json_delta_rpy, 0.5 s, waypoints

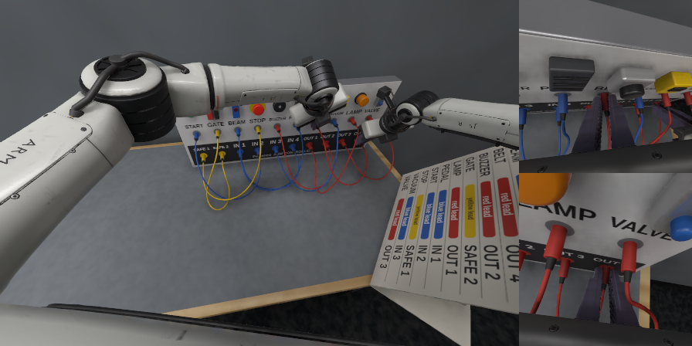R 717 -312 65, 56 2 -83, 25 -96 15, 12. L 667 -123 159, 62 -22 -76, 23 -87 44, 12. Base. Head 6 50. Camera 146 8 508, 65 7 -76, 10 -99 0

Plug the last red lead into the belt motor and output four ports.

{"right": {"position": {"x": 1.2, "y": 0.4, "z": 0.0}, "rotation": {"roll": 0.0, "pitch": -0.1, "yaw": 0.1}, "grip": 0.18}, "left": {"position": {"x": 1.7, "y": 1.0, "z": -0.9}, "grip": 0.18}, "base": {"forward": 0.1, "left": 0.0, "turn_left": 0.0}}
